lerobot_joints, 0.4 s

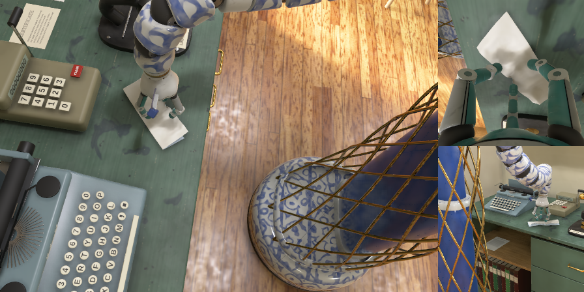R joints -38 8 17 16 35 -32 53, 669 -20 828, -9 5 -99, 88 -47 -10, 52, tips 0 -26 147, 34 22 150, -28 23 149. Torso joints 828. Camera 575 457 1664, -6 -43 -90, -99 -11 12
{"j1.pos": -37.8, "j2.pos": 8.1, "j3.pos": 17.0, "j4.pos": 16.3, "j5.pos": 35.4, "j6.pos": -32.3, "j7.pos": 52.6, "grip.pos": 37, "thumb_x.pos": 0.0, "thumb_y.pos": -26.2, "thumb_z.pos": 146.6, "index_x.pos": 34.1, "index_y.pos": 21.5, "index_z.pos": 149.9, "middle_x.pos": -28.1, "middle_y.pos": 22.5, "middle_z.pos": 149.3, "t1.pos": 828.4}

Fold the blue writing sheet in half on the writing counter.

{"j1.pos": -37.9, "j2.pos": 6.7, "j3.pos": 17.9, "j4.pos": 19.3, "j5.pos": 33.7, "j6.pos": -33.2, "j7.pos": 58.2, "grip.pos": 26, "thumb_x.pos": 0.0, "thumb_y.pos": -26.4, "thumb_z.pos": 146.7, "index_x.pos": 23.7, "index_y.pos": 13.7, "index_z.pos": 146.9, "middle_x.pos": -23.4, "middle_y.pos": 13.6, "middle_z.pos": 146.8, "t1.pos": 828.6}
